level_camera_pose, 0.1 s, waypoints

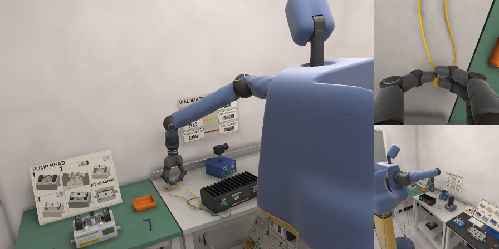R -165 822 1623, -8 100 -3, -87 -8 -49, 1, tips 0 -15 158, 15 5 160, -15 13 161. Base. Camera 860, -3 29 96, 99 11 0
R459705656492600497413492451001t500500500i500500500m500500500 B500500500

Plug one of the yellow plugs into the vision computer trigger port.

R459683648480598510414488450000t500506497i500496497m500493496
